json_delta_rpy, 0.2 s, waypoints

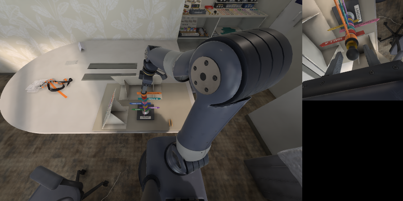R 424 197 348, 0 26 -97, -100 1 0, 53. Base. Head 0 56. Camera 12 154 818, 56 0 -83, 0 -100 0

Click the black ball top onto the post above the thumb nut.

{"arm": {"position": {"x": 0.3, "y": -0.6, "z": 3.2}, "rotation": {"roll": -0.2, "pitch": 0.0, "yaw": 0.1}, "grip": 0.47}, "base": {"forward": 0.1, "left": -0.5, "turn_left": 0.0}, "head": {"pan": 0.2, "tilt": 0.0}}
